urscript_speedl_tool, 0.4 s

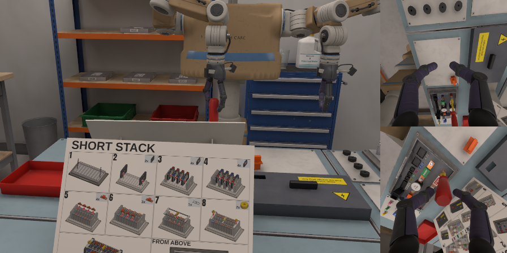R 86 315 1160, 0 100 0, 52 0 -86, 38, tips 0 -28 146, 0 27 147. L 460 312 1153, 0 100 0, -13 0 -99, 24, tips 0 20 146, 0 -20 146. Base. Camera 537, 0 32 95, 100 -1 0

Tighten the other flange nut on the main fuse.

speedl(in_tool([0.000, -0.002, -0.001, 0.01, 0.00, -2.10]), a=5) # right
rq_move(177) # right
set_thumb([0.000, 0.000, 0.000]) # right
set_index([0.000, 0.000, 0.000]) # right
speedl(in_tool([0.000, 0.000, 0.000, 0.00, 0.00, 0.00]), a=5) # left
rq_move(206) # left
set_thumb([0.000, 0.000, 0.000]) # left
set_index([0.000, 0.000, 0.000]) # left
set_base([0.000, 0.000, 0.000])
